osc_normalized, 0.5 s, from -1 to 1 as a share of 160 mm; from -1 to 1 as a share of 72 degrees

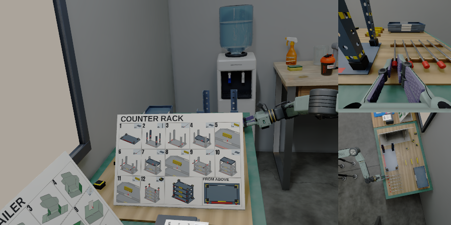R 866 -326 36, 95 -1 -31, -1 -100 0, 13. Base. Camera 895 1106 627, 20 -92 -33, -98 -19 -7

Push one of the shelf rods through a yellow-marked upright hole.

[-0.058, 0.012, 0.100, 0.000, 0.003, -0.001, 1.00, 0.000, 0.000, 0.000]
